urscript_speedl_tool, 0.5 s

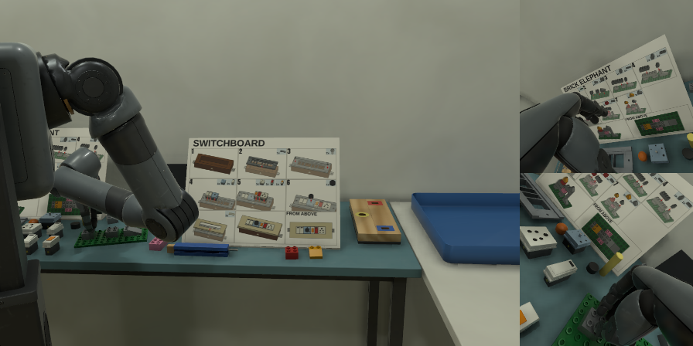R -487 480 1228, 0 100 -1, -23 1 97, 7, tips 17 32 124, 24 55 125, 6 56 126, -13 40 67. L -654 243 1280, 0 100 0, 38 0 -92, 96, tips 17 13 122, 29 -106 123, 6 -107 125, -18 -107 121. Base. Camera 1286, -1 27 96, 100 3 0

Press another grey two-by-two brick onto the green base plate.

speedl(in_tool([0.001, -0.003, 0.025, 0.00, 0.00, 0.00]), a=5) # right
rq_move(255) # right
set_thumb([0.002, 0.019, -0.003]) # right
set_index([0.001, 0.000, -0.002]) # right
set_middle([0.000, -0.005, -0.004]) # right
set_ring([0.001, -0.001, -0.007]) # right
speedl(in_tool([0.000, 0.000, 0.000, 0.00, 0.00, 0.00]), a=5) # left
rq_move(0) # left
set_thumb([0.000, 0.000, 0.000]) # left
set_index([0.000, 0.000, 0.000]) # left
set_middle([0.000, 0.000, 0.000]) # left
set_ring([0.000, 0.000, 0.000]) # left
set_base([0.000, 0.000, 0.000])
